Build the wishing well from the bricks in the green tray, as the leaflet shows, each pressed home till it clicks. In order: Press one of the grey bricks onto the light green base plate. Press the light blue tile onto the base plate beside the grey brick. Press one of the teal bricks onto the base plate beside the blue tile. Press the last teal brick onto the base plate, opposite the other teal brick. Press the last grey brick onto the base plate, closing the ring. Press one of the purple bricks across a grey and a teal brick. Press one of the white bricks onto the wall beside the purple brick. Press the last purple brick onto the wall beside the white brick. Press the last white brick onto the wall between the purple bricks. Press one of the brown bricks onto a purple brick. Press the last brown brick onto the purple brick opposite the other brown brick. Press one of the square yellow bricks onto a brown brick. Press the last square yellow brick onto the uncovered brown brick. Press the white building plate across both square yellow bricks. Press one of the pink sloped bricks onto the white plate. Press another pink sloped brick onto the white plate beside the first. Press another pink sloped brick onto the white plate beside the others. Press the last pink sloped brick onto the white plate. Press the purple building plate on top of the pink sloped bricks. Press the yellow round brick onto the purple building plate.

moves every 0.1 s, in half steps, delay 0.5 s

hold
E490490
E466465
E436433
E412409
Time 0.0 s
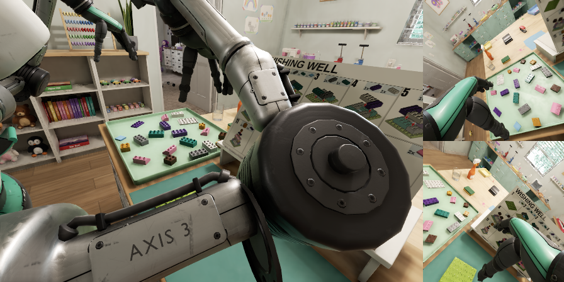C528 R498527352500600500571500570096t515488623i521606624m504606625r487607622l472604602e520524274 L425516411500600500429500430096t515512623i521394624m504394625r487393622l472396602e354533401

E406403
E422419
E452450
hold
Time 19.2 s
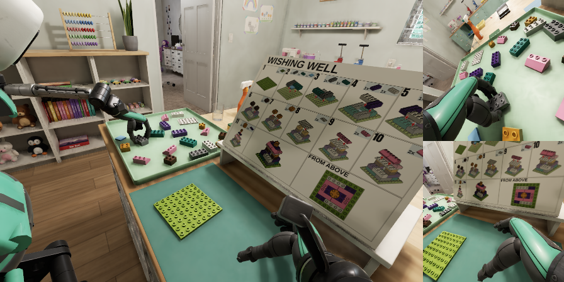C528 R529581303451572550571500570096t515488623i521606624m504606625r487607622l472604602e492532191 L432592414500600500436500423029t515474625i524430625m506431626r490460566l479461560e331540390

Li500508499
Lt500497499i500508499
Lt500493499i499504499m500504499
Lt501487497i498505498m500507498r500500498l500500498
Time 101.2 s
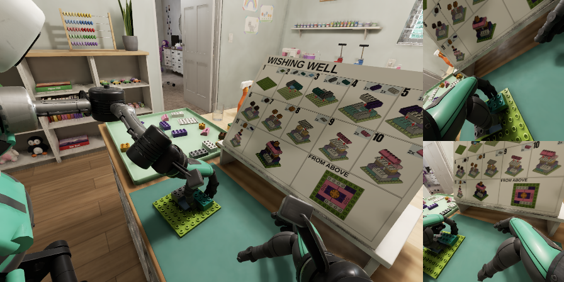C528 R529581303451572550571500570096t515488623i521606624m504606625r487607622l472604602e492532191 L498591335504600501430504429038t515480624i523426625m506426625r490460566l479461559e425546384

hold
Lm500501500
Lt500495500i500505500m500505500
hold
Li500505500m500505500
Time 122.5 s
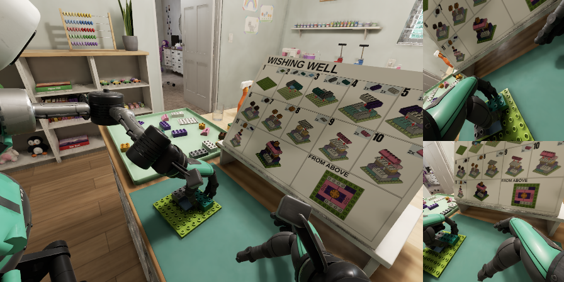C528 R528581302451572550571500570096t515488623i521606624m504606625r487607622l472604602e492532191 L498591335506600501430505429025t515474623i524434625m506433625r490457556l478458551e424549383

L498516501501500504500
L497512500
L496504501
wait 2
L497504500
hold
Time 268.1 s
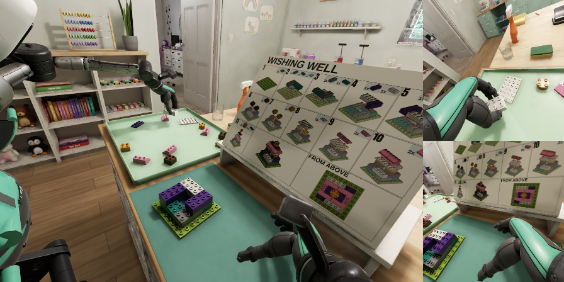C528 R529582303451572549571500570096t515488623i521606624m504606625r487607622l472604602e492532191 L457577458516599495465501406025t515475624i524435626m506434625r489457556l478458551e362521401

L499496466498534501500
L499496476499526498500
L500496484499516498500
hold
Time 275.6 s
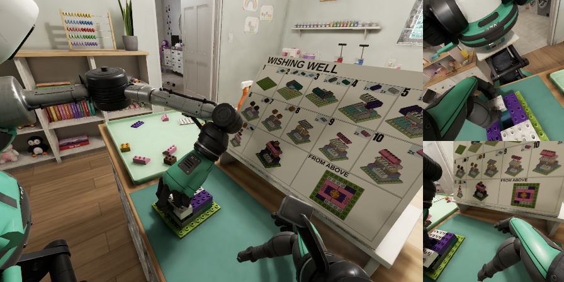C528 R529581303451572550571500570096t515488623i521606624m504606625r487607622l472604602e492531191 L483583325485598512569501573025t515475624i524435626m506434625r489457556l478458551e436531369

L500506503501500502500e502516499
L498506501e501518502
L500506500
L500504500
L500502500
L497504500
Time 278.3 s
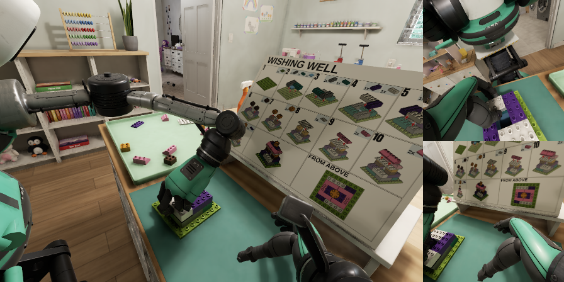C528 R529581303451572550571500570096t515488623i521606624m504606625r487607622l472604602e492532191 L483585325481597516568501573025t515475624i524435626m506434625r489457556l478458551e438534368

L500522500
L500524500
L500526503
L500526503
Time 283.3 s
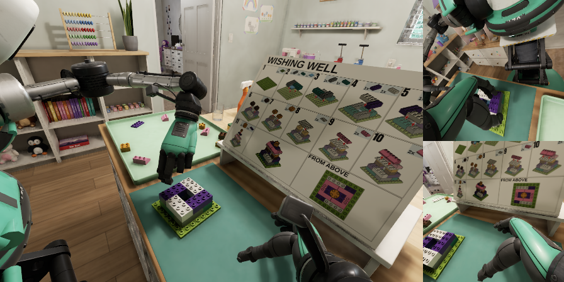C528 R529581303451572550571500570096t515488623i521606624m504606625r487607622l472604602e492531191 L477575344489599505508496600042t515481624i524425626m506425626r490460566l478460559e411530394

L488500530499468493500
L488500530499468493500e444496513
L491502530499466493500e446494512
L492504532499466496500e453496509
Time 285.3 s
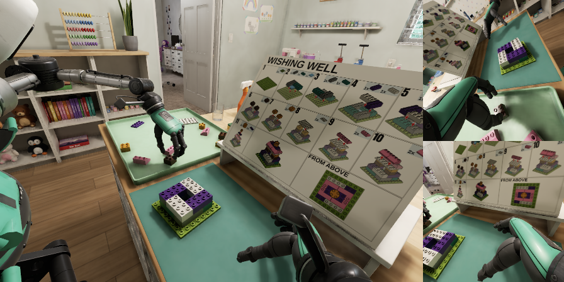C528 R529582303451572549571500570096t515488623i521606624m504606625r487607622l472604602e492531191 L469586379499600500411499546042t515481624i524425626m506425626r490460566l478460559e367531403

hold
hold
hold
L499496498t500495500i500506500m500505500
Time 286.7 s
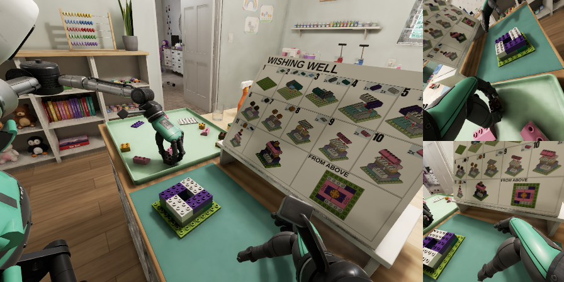C528 R529581303451572549571500570096t515488623i521606624m504606625r487607622l472604602e492531191 L468591381499600500411499546029t515477625i524433626m506432626r490460566l478460559e366533403

Lr500500497l500500498
Ll500500498
Lt502485497r500500497l501499498
Lr500499497l501499498
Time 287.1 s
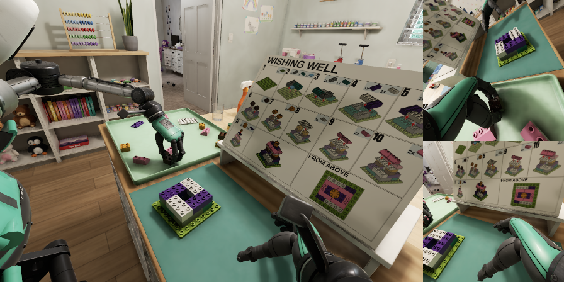C528 R529581303451572549571500570096t515488623i521606624m504606625r487607622l472604602e492531191 L468591381499600500411499546027t515476624i524434626m506433625r490460564l479460557e366533403

hold
Lr500499498l500500498
hold
hold
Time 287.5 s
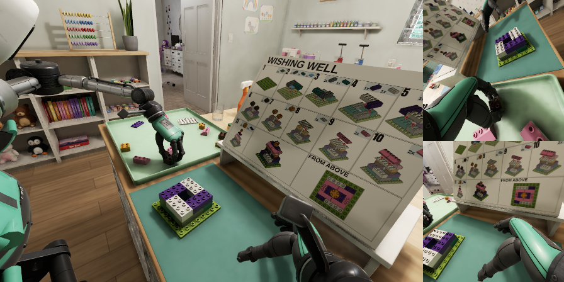C528 R529581303451572549571500570096t515488623i521606624m504606625r487607622l472604602e492531191 L468591381499600500411499546027t515475624i524434626m507433625r490460560l479460555e366533403

L500496500r500499498l500499499
L500490500
L497482500
L497478500r499498499
L500474500e497486500
L502472499e499484498
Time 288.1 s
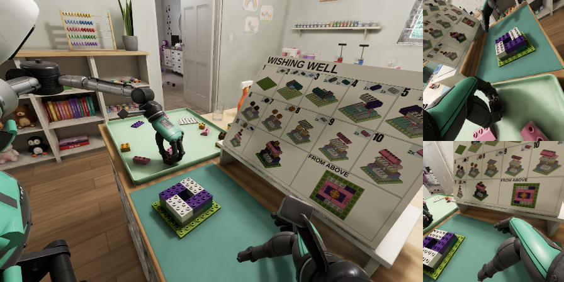C528 R529581303451572549571500570096t515488623i521606624m504606625r487607622l472604602e492531191 L468591381499600500411499546027t515476625i524434626m507433625r490459558l479460552e366533403

L502482499
hold
hold
hold
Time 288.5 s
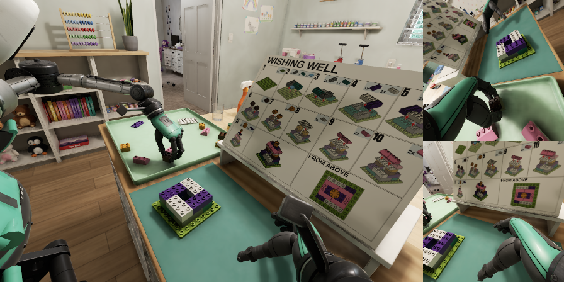C528 R529581303451572550571500570096t515488623i521606624m504606625r487607622l472604602e492532191 L468588381499600500411499546027t515476625i524434626m507433625r490457556l478458551e365531403

L501492494t502482495i499510497m499508497
L503486488t503475492i498513496m499511496
L509476475t503474491i498514495m499512495
L513470465500502500500t503473491i498515495m499513495
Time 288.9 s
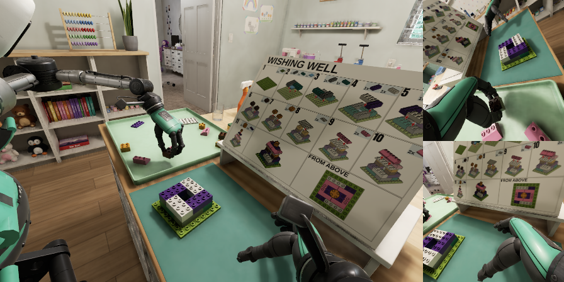C528 R528582303451572549571500570096t515488623i521606624m504606625r487607622l472604602e492531191 L468585381499600500411499546027t515476625i524434626m507433625r489457556l478458551e366530403

L516466452500508500500
L518466442500516500500
L520472441500526500500e543484500
L522478440499530498500
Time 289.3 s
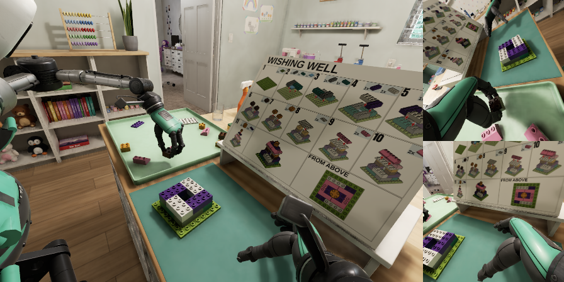C528 R529581303451572549571500570096t515488623i521606624m504606625r487607622l472604602e492531191 L469583379499600500411499546026t515475624i524434626m506433625r489457556l478458551e367529403

L522482440499532498500
L520484438500530500500
L523494432500518500500
L527504423500508500500e555486490
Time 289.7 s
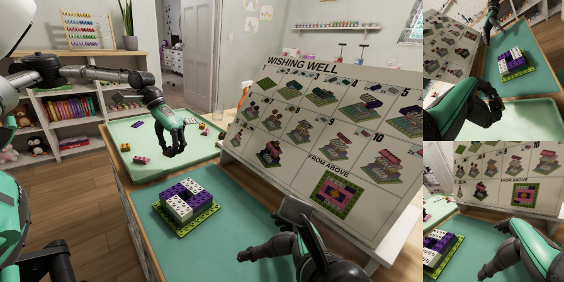C528 R529581303451572549571500570096t515488623i521606624m504606625r487607622l472604602e492531191 L473576368499600500416499554026t515475624i524434626m506434625r489457556l478458551e374526403

L525508428e551484488
L520508438e544490488
L514512456499500498500e530496489
L506520472e518502494
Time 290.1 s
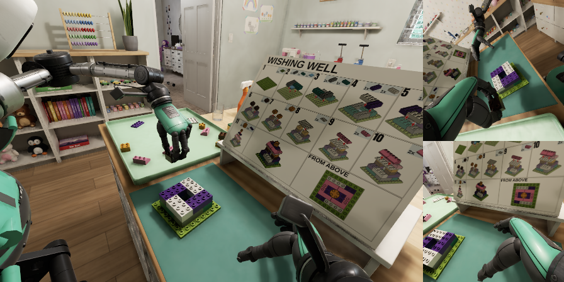C528 R529581303451572549571500570096t515488623i521606624m504606625r487607622l472604602e492531191 L477572355499600501429499571026t515475624i524434626m506434625r489457556l478458551e385525402

L505516486
L501518494
L502506499
L500502500
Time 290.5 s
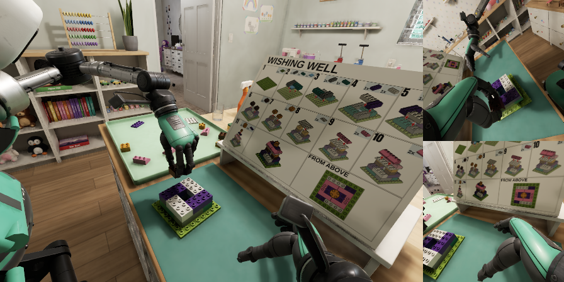C528 R529581303451572550571500570096t515488623i521606624m504606625r487607622l472604602e492532191 L482574342499600501431499572026t515475624i524434626m506434625r489457556l478458551e394523400

hold
hold
hold
hold
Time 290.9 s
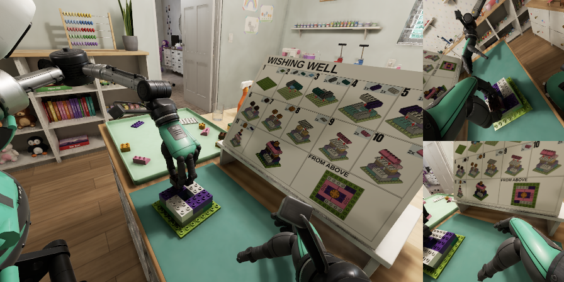C528 R529582303451572549571501570096t515488623i521606624m504606625r487607622l472604602e492531191 L483578338499600500431499572026t515475624i524434626m506434625r489457556l478458551e396524399

L497502500503498500500
L497502500506494501500
L497502500506494501500
L497504500504494499500
L497506500506494498500
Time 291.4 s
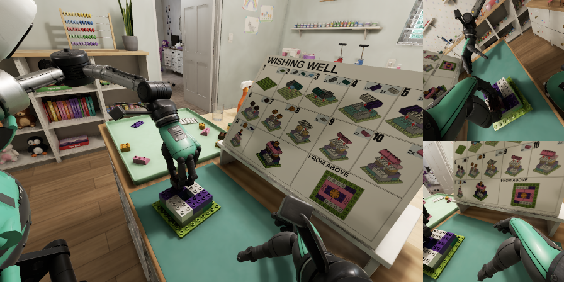C528 R529581303451572550571500570096t515488623i521606624m504606625r487607622l472604602e492531191 L483578338500600500431500572026t515475624i524434626m506434625r489457556l478458551e396524399

L497504500506494501500
L499500498506496501500
L499502498
hold
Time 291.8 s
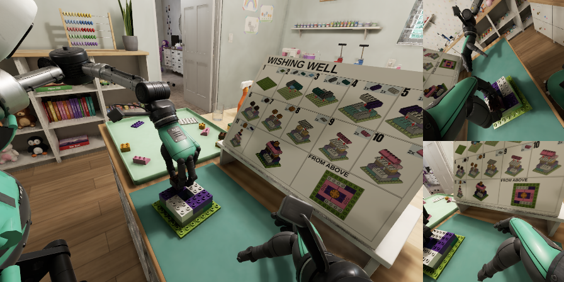C528 R529581303451572550571500570096t515488623i521606624m504606625r487607622l472604602e492531191 L483579338499600503428497570026t515475624i524434626m506434625r489457556l478458551e396522399

L500504500
L500504500
L500506500
hold
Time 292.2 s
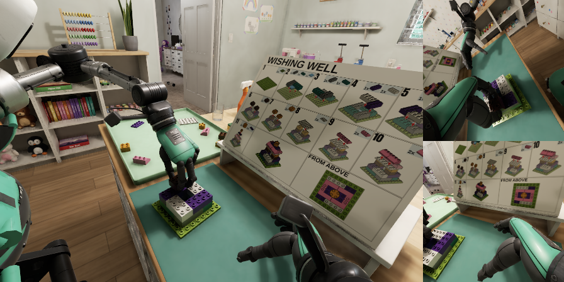C528 R529581303451572550571500570096t515488623i521606624m504606625r487607622l472604602e492531191 L483580338499600507426494567026t515475624i524434626m506434625r489457556l478458551e397520398

L500498500
Lm500511496
L500500500
hold
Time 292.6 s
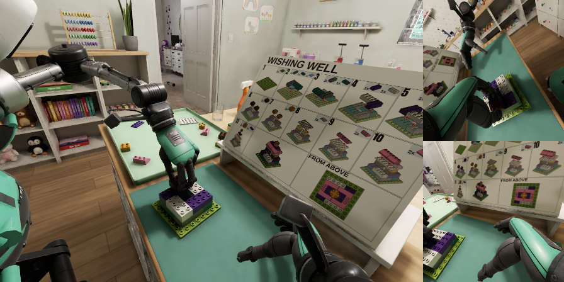C528 R529581303451572549571500570096t515488623i521606624m504606625r487607622l472604602e492531191 L483580338499600507426495567026t515475624i524435626m506434625r489457556l478458551e397521399

hold
hold
hold
L499500498497502500500
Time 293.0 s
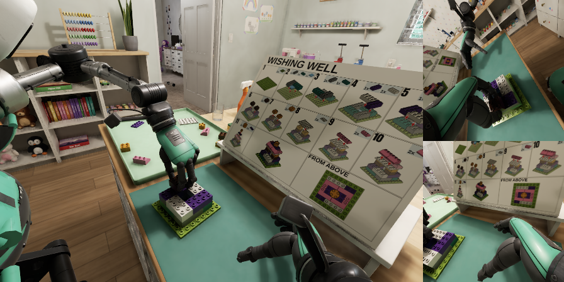C528 R529582303451572549571500570096t515488623i521606624m504606625r487607622l472604602e492531191 L483580338499600507426494567026t515475624i524435625m506434625r489457556l478458551e397521399

hold
L500498500494504499500
L500496500494504499500
L500496500494504499500
L500498500493506501500
L500498500494504499500
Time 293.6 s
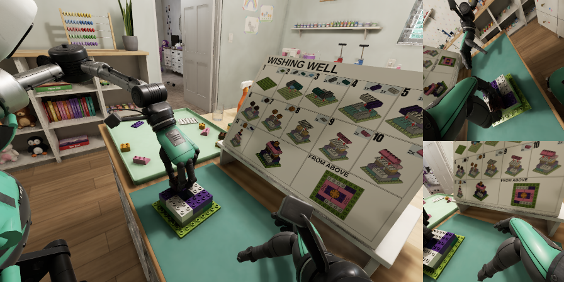C528 R529581303451572550571500570096t515488623i521606624m504606625r487607622l472604602e492531191 L483580338499600506426495568026t515475624i524435625m506434625r489457556l478458551e397521399

L500498500496502498500
L500500500497502500500
L498504501
hold
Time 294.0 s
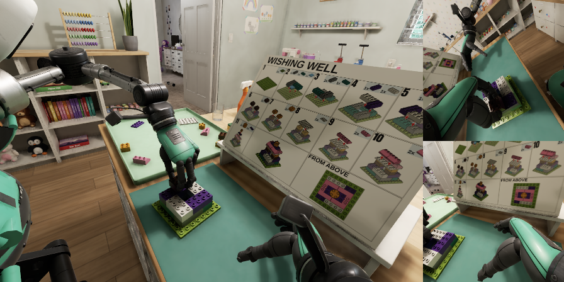C528 R529581303451572550571500570096t515488623i521606624m504606625r487607622l472604602e492531191 L483580338500600502429498570026t515475624i524435625m506434625r489457556l478458551e396524399

L500504500
L500504500
L500504500
L500506500
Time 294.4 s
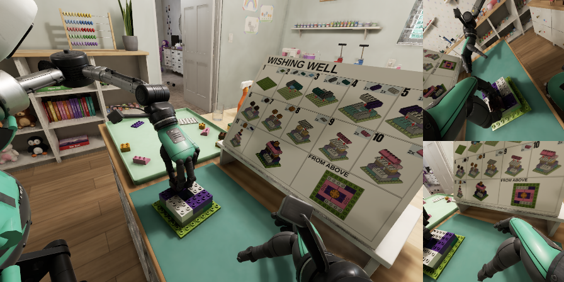C528 R529581303451572550571500570096t515488623i521606624m504606625r487607622l472604602e492531191 L483580338500600499430501571026t515475624i524435625m506434625r489457556l478458551e395525400

L499508498
L500498500
hold
hold
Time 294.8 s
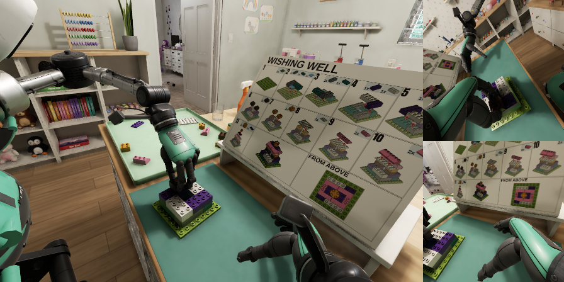C528 R529581303451572550571500570096t515488623i521606624m504606625r487607622l472604602e492531191 L483580338500600499430501571026t515475624i524435626m506434625r489457556l478458551e395525400

hold
hold
hold
L499500498
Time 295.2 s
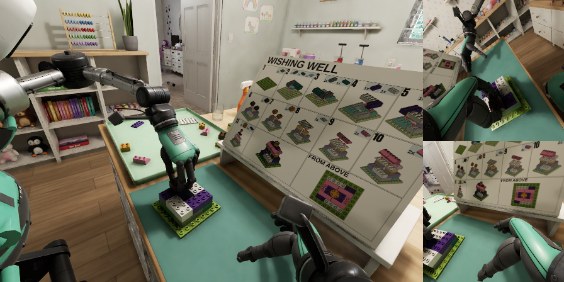C528 R529581303451572549571500570096t515488623i521606624m504606625r487607622l472604602e492531191 L483581338500600499430500571026t516475624i524435626m506434625r489457556l478458551e396525400

L499504498
L499510498
L497516500
L497518500
L500518500
L499516498
L497518500
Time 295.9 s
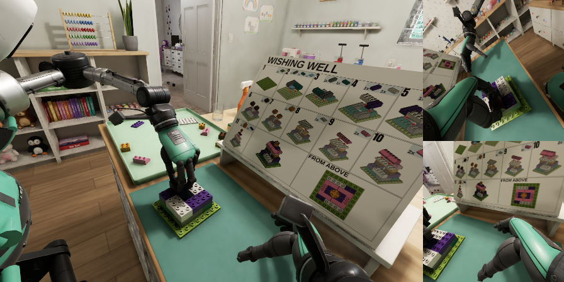C528 R528581303451572550571500570096t515488623i521606624m504606625r487607622l472604602e492531191 L483581338500600499430501571026t516475624i524435626m506434625r489457556l478458551e396526400

L497520500
Lm499512496
L497520500
hold
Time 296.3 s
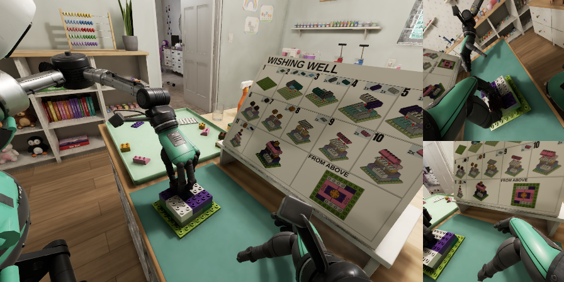C528 R528581303451572550571500570096t515488623i521606624m504606625r487607622l472604602e492531191 L483582338501600499430501571026t515475624i524435625m506434625r489457556l478458551e396526400

hold
L500506500
L498508501
L498506501
L497502500
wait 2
L498502501t501486497i499508498m500506498
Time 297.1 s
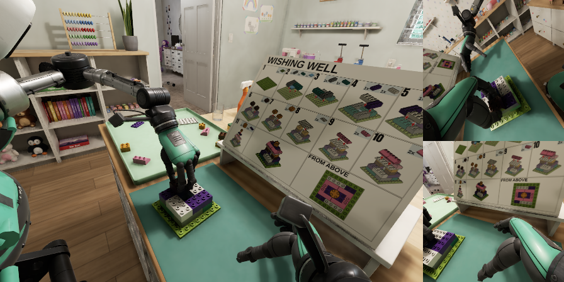C528 R529582303451572549571500570096t515488623i521606624m504606625r487607622l472604602e492531191 L483582338500600499430501571026t515475624i524435625m506434625r489457556l478458551e396526400

L498500501t499500500i500501500m500501500
Lt500501500i500499500m500499500
L500498500t500501500i500499500m500499500
L500492500t500502500i500498500m500498500
L500486500t500502500i500498500m500498500
L500482500t500505500i500494500m500494500r500502504l500501502
L499478498t500502500r500501503l501502505
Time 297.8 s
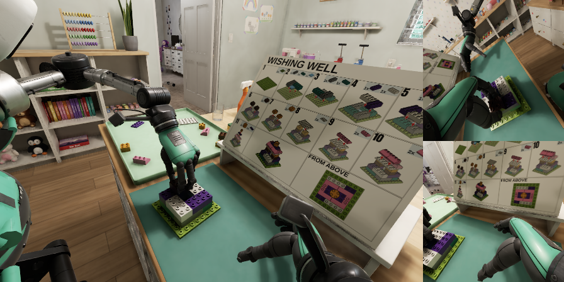C528 R529581303451572550571500570096t515488623i521606624m504606625r487607622l472604602e492531191 L483581338500600499430500571029t515477624i524433626m506433626r489457556l478458551e396526400

L499478498m500497499r500502507l500501504
L500482500t500499500r500500504l500501502
L500490500r500500504l500500502
Lt500499500r500500502
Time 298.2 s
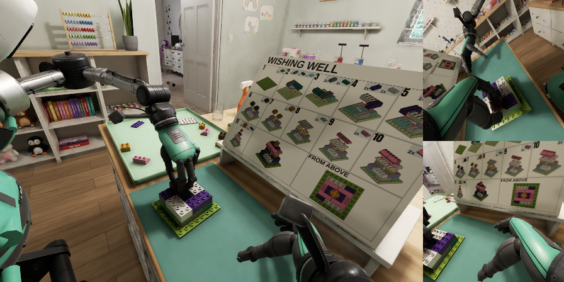C528 R529581303451572550571500570096t515488623i521606624m504606625r487607622l472604602e492531191 L483579338500600499430501571034t515480624i524430626m506430626r490457556l478459551e395526400

Lr500500502
Ll500500502
L498500501r500500502
L496498508500496500500
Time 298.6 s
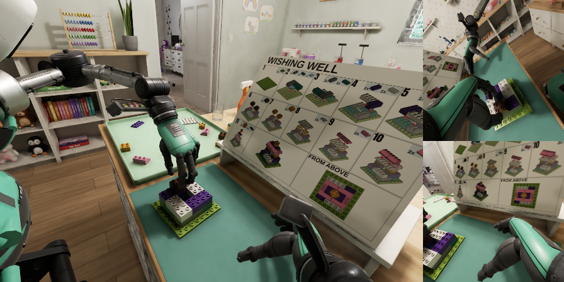C528 R529581303451572550571500570096t515488623i521606624m504606625r487607622l472604602e492531191 L483575338500600499430501571039t515480624i524426626m506427625r490459562l478460555e395525400

L492494516502492499500r500501501l501500501
L489490529502488499500e474486505
L488488543500482500500
L487492555501472502500l500501501
L489494564501466502500
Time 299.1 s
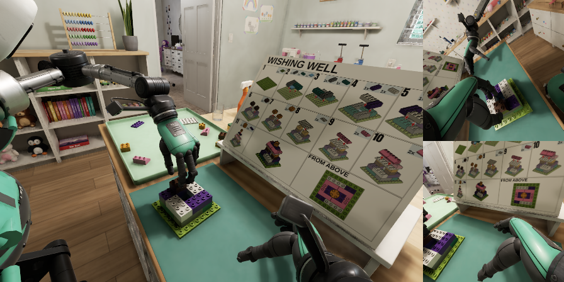C528 R529581303451572550571500570096t515488623i521606624m504606625r487607622l472604602e492531191 L483575338500600499430501571038t515480624i524426626m506427625r490459565l478460558e395524400

L492500567500464500500
L493500566500464500500
L495502565500466500500e464492500
L496502566500466500500
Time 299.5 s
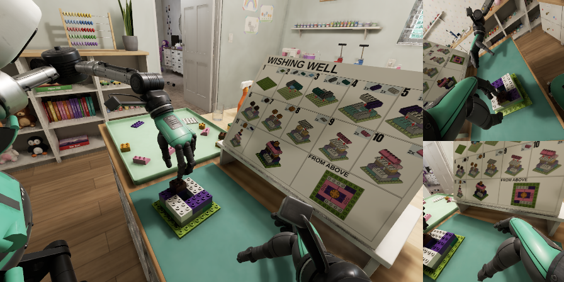C528 R529581303451572550571500570096t515488623i521606624m504606625r487607622l472604602e492532191 L480573347500600500420500560038t515480624i524426626m506427625r490460566l479461559e387522402

L493502566502464499500
L493508566501464502500
L496502566501464502500
L494502568500464500500
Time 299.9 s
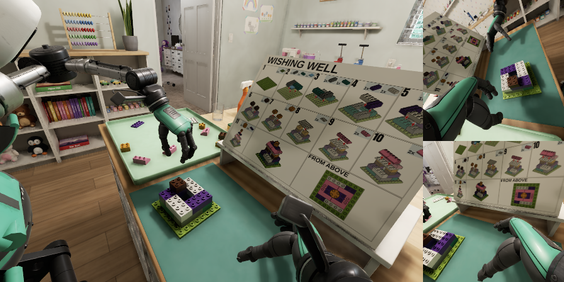C528 R529581303451572549571501570096t515488623i521606624m504606625r487607622l472604602e492531191 L479574362500600500407500537038t515480624i524426626m506427625r490460566l479461560e378522402

L495502568502464499500
L498502565503464500500e489492499
L509502567501464502500e504490499
L523504568500464500500e520494500
